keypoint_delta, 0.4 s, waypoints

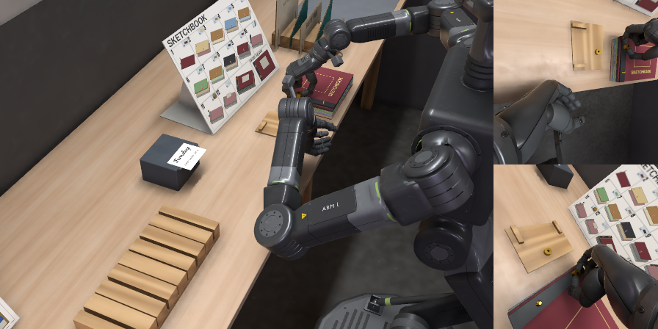R 155 976 1423, 1 100 -1, -100 1 -9, 4, tips 17 34 106, 18 59 107, 7 45 62, -10 42 56, -22 42 51. L 217 927 1185, 83 38 41, 51 -82 -25, 18, tips 15 -30 125, 21 -64 126, 4 -63 126, -12 -64 122, -27 -66 109. Base. Camera 1016, 0 66 75, 100 0 0

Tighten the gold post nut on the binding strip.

R501500500493501489505501509t501508496i501494496m500500501r500500500l501499500 L500500500498504501502496499t500500500i500500500m500499500r500499500l500500500 B500500500
